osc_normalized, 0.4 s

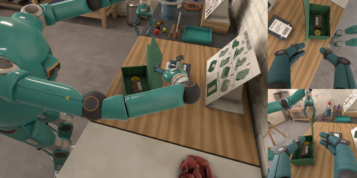R 654 -151 273, -3 97 -25, 100 0 -9, 39, tips 0 -29 145, 12 27 147, -12 28 147. L 628 201 239, -9 -46 -88, -100 2 9, 40, tips 0 29 146, 12 -28 147, -12 -28 146. Base. Camera 423 -755 742, 12 71 -70, 99 -15 1

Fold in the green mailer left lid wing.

[0.031, 0.050, -0.004, 0.000, 0.000, 0.000, 0.37, 0.000, 0.000, 0.000, 0.000, 0.000, 0.000, 0.000, 0.000, 0.000, 0.162, -0.139, -0.051, -0.007, 0.012, 0.022, 0.37, 0.000, 0.000, 0.000, 0.000, 0.000, 0.000, 0.000, 0.000, 0.000, 0.000, 0.000, 0.000]
